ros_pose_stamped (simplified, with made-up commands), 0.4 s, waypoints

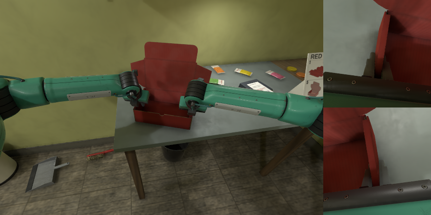R 655 -92 25, 46 -6 -89, -12 -99 1, 9. L 684 157 35, 47 -5 -88, -12 -99 0, 10. Base. Head 5 43. Camera 133 8 525, 73 6 -68, 8 -100 0
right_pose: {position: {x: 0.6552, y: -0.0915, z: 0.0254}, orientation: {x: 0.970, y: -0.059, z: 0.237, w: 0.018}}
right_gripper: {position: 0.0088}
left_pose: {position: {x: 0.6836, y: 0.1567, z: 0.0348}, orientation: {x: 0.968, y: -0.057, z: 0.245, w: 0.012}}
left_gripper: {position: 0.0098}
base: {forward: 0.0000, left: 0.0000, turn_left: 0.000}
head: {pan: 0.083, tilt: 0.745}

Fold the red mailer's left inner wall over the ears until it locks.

right_pose: {position: {x: 0.6569, y: -0.0936, z: 0.0155}, orientation: {x: 0.968, y: -0.060, z: 0.242, w: 0.021}}
right_gripper: {position: 0.0000}
left_pose: {position: {x: 0.6837, y: 0.1547, z: 0.0068}, orientation: {x: 0.969, y: -0.052, z: 0.242, w: 0.016}}
left_gripper: {position: 0.0073}
base: {forward: -0.0001, left: -0.0001, turn_left: 0.000}
head: {pan: 0.074, tilt: 0.745}
